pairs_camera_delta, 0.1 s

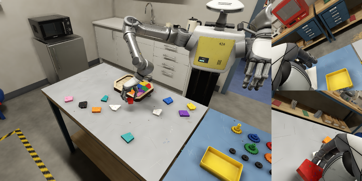R -37 54 985, -1 85 53, -95 15 -26, 40, tips 14 22 134, 26 77 135, 6 78 135, -11 44 62. L 433 -50 591, 0 81 58, 42 -53 74, 104, tips 9 10 133, 25 -112 135, 7 -113 135, -11 -113 131. Base. Camera 1543, 0 -81 -58

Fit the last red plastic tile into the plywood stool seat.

R: position x=+2 y=-22 z=+35 rotation rx=-0.9 ry=+19.7 rz=+12.8 grip=-15 thumb thumb_x=+1 thumb_y=+15 thumb_z=-3 index index_x=-1 index_y=-8 index_z=-2 middle middle_x=+0 middle_y=-7 middle_z=-2 ring ring_x=+0 ring_y=+0 ring_z=-1 | L: position x=+0 y=+1 z=+0 | base forward=+0 left=+0 turn_left=+0.0
